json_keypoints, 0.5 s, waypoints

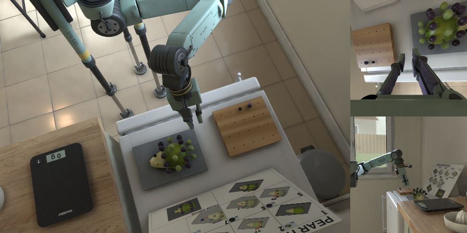R 672 23 961, 37 3 -93, -42 -89 -20, 17. Base. Camera 861 -132 1699, -30 14 -94, 59 81 -6
{"arm": {"points": [627.8, 19.0, 1072.8, 679.8, 39.4, 965.0, 664.3, 6.2, 957.7]}, "base": [0.0, 0.0, 0.000]}

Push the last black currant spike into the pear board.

{"arm": {"points": [677.5, 135.6, 1069.1, 698.1, 152.0, 950.6, 702.0, 115.0, 952.0]}}
